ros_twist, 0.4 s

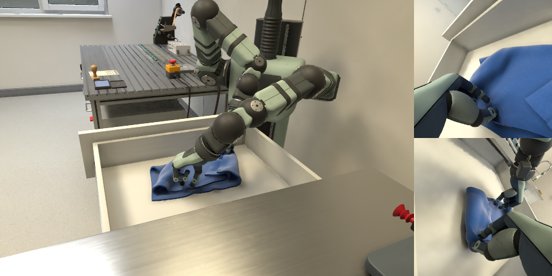R 428 -8 802, 3 -2 -100, 98 -18 3, 0, tips 13 33 104, 13 48 105, 6 38 53, -8 36 47. L 615 -61 785, -1 0 -100, -17 98 0, 6, tips 15 -25 105, 13 -52 105, 5 -37 61, -8 -34 54. Camera 1155 200 1221, -83 -32 -45, -38 92 4

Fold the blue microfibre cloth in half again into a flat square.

right_twist: {linear: {x: 0.001, y: -0.001, z: 0.000}, angular: {x: 0.00, y: 0.00, z: 0.00}}
right_gripper: {position: 0.000}
right_thumb: {thumb_x: 0.000, thumb_y: 0.000, thumb_z: 0.000}
right_index: {index_x: 0.000, index_y: 0.000, index_z: 0.000}
right_middle: {middle_x: 0.000, middle_y: 0.000, middle_z: 0.000}
right_ring: {ring_x: 0.000, ring_y: 0.000, ring_z: 0.000}
left_twist: {linear: {x: -0.054, y: 0.024, z: 0.080}, angular: {x: 0.27, y: 0.00, z: -0.24}}
left_gripper: {position: 0.029}
left_thumb: {thumb_x: -0.001, thumb_y: 0.047, thumb_z: 0.000}
left_index: {index_x: 0.000, index_y: -0.049, index_z: 0.002}
left_middle: {middle_x: 0.000, middle_y: 0.000, middle_z: 0.003}
left_ring: {ring_x: 0.000, ring_y: 0.000, ring_z: 0.002}
